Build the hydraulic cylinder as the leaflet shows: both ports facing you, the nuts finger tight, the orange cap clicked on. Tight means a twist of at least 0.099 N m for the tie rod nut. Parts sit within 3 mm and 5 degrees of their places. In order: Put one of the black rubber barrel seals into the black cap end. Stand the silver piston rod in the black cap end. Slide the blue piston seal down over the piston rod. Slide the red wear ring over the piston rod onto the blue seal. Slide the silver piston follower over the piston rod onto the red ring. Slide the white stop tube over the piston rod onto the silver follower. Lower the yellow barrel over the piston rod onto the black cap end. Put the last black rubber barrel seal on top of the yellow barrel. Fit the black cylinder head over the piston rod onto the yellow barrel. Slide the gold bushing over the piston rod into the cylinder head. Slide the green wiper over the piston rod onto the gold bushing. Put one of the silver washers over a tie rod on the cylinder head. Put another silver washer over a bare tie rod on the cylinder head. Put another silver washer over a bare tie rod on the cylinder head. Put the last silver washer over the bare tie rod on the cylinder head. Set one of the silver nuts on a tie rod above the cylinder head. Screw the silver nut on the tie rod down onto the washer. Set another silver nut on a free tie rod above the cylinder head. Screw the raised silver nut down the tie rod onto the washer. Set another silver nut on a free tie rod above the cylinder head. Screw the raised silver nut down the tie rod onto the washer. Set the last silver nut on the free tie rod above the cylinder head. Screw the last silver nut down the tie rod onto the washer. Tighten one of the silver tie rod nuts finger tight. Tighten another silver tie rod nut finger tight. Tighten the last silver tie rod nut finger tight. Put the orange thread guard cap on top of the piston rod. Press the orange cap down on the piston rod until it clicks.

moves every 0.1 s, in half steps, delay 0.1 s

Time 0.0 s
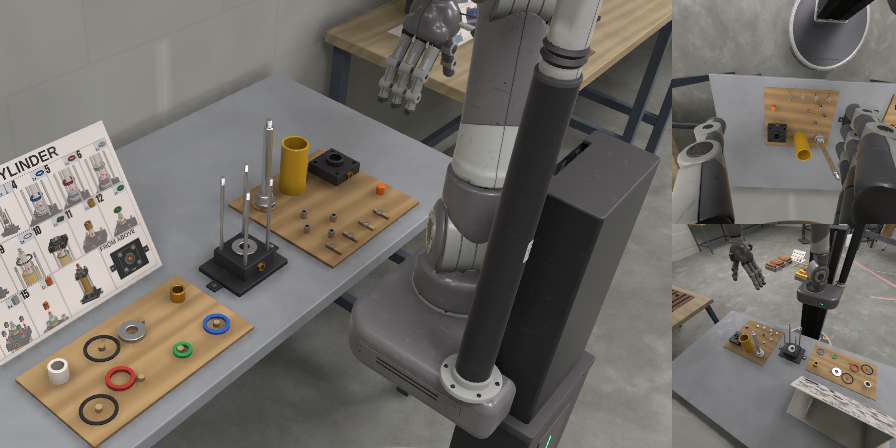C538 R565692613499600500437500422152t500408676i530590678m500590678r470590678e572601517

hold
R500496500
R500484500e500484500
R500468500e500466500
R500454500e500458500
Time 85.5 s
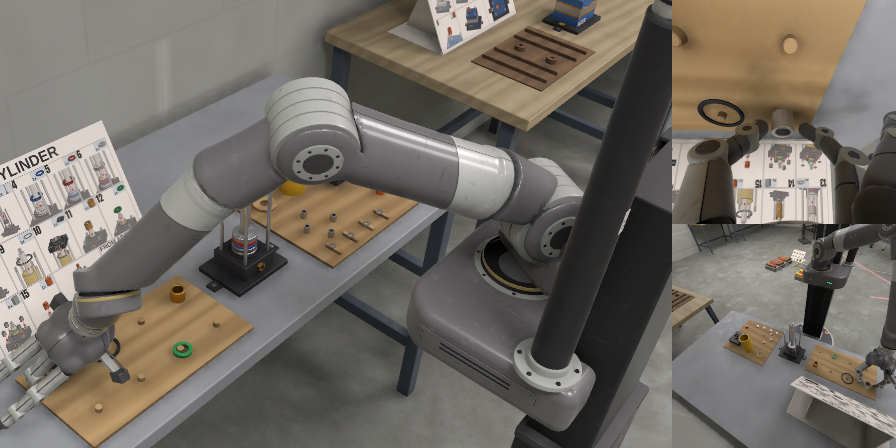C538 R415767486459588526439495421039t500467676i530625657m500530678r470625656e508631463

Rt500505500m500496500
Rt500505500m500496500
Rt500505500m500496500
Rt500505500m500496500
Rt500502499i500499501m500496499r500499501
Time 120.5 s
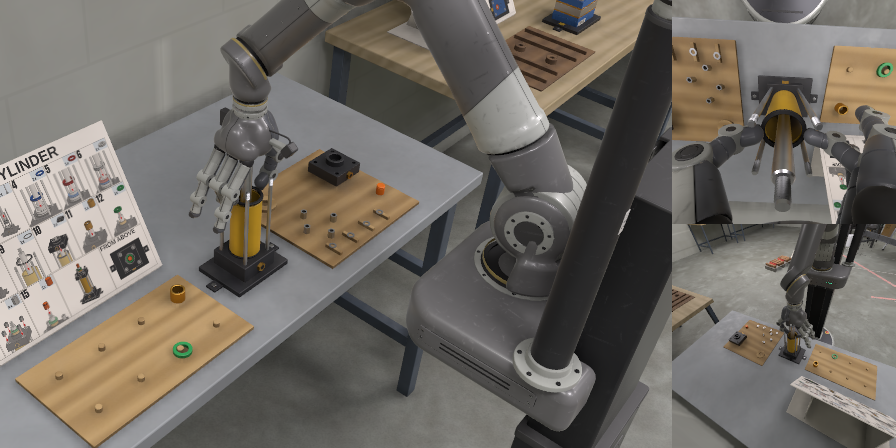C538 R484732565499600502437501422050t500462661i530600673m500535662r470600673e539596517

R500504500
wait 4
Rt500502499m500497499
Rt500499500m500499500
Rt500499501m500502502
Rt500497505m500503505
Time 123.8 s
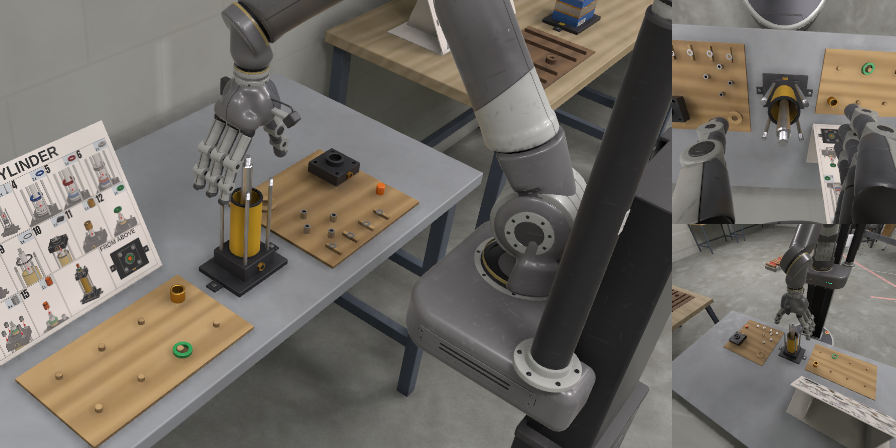C538 R484713565499600502437501422152t500411677i530589678m500588679r470589679e547590513

R521416540t500503499i500496500m500496500r500496500
R533448565i500496499m500496499
R543490581497500500500t500504500i500495500m500496500r500496500
R548522590t500503500i500495500m500496500r500496500e487516538
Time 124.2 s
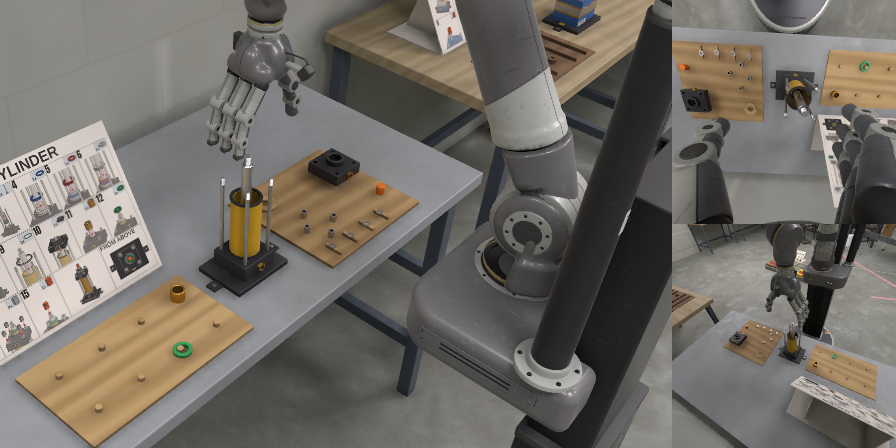C538 R490698576498600502437500422146t500414676i530584678m500583678r470585679e554586512

R548534593t500503500i500495500m500495500
R546538589t500503500i500495500r500496500
R548540587500500500500i500496500m500496500
R548540587t500503500i500496500m500496500r500497500
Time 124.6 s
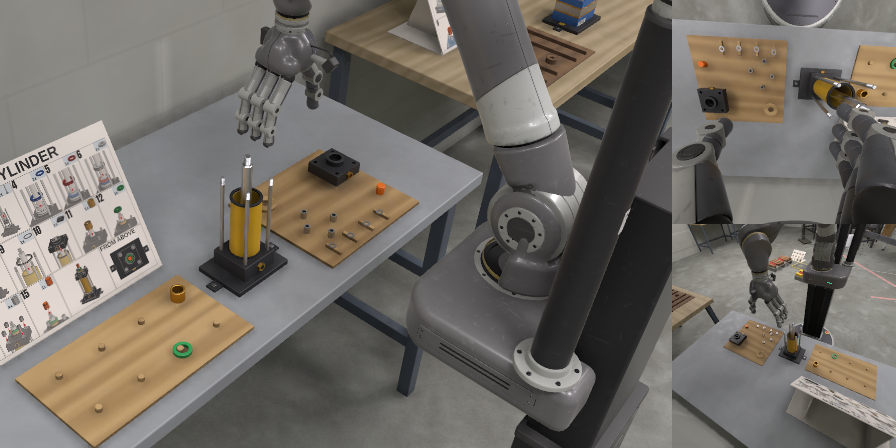C538 R500706596499600500437499422137t500418676i530577678m500578678r470580679e551591522

R548540587t500503500i500497500m500496500r500497500
R546538586t500503500i500496500m500496500r500497500
R546538586t500503499m500496500r500497499
R546540586500500500500t500503499i500495500m500496500r500497499
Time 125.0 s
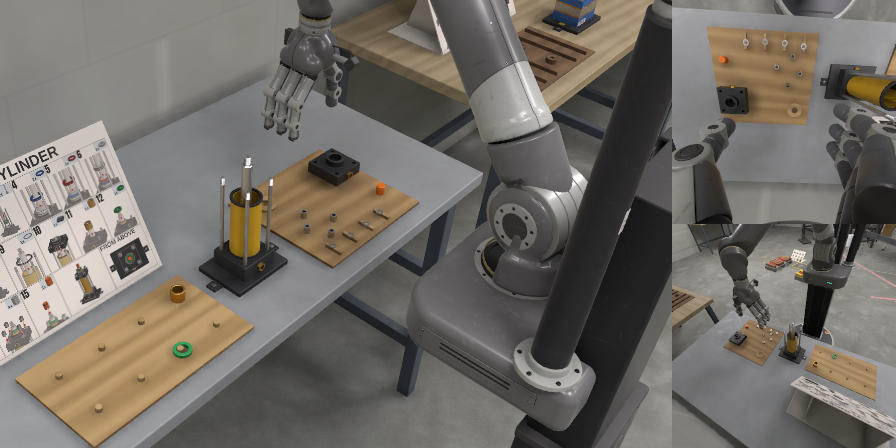C538 R511715615499600500437499422128t500421677i530573678m500573678r470576679e550598536

R548540587t500504500m500496500r500497500
R547542585502500501500t500504500i500495500m500496500r500495500e505550561
R544548579t500504500i500497500r500495500e505554558
R539560573502500501500t500504500i500496500m500495500r500496500e506560559
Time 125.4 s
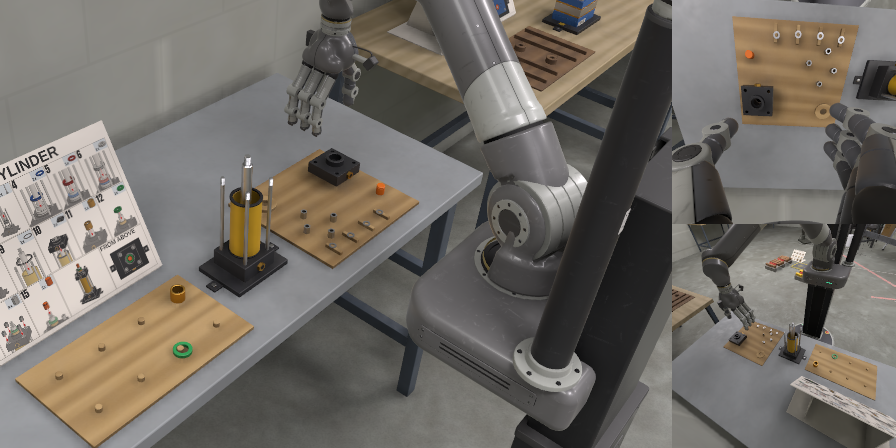C538 R521724635499600499438498422119t500425676i530568678m500568678r470571678e551609551

R534574563t500504500r500495500e508564558
R525586549502500501500t500504500i500496500m500495500r500495500e504564549
R515592530t500504500m500497500r500495500
R507582516t500504500i500497500r500496500
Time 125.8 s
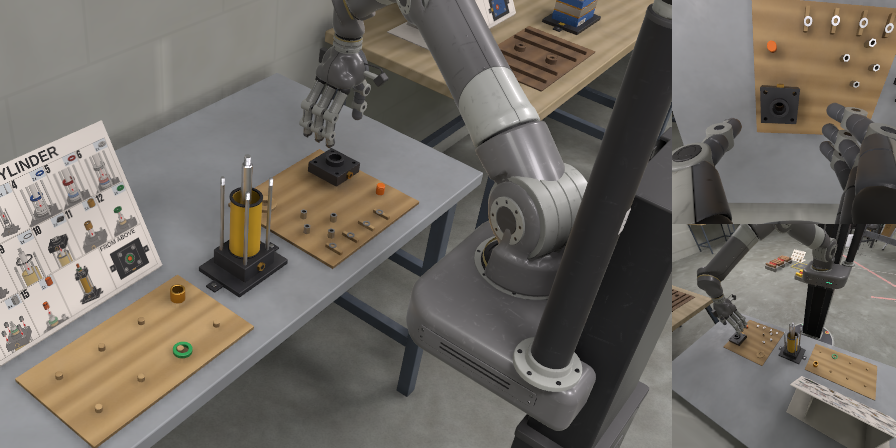C538 R528741648498600498438497422110t500430676i530564678m500563678r470565678e552624564

R502560504t500504500m500499500
R498534499t500504500m500499500
R500514497t500501500i500499500
R500504497t500504500i500497500m500497500r500497500
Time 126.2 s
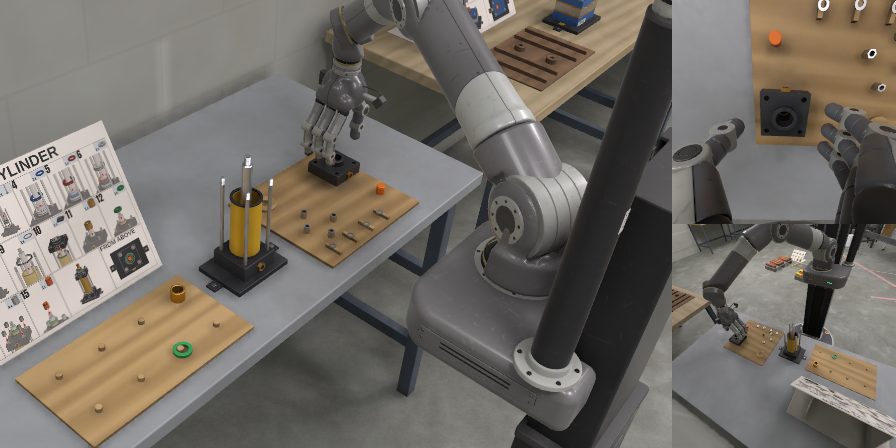C538 R529753649498600499438498422105t500434676i530562678m500562678r470562678e552632568

R500502500t500501500i500499500m500499500r500499500
Rt500505500i500498500m500498500r500498500
Rt500501500i500501500m500501500r500501500
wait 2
R498518499
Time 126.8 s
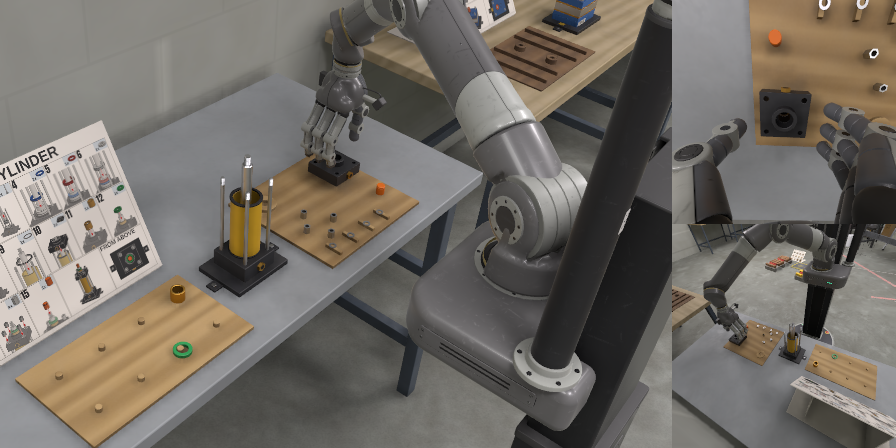C538 R529753649498600499438498422101t500436676i530561678m500561678r470561678e552632568

R497536497
R497548497
R497546500
R500538500
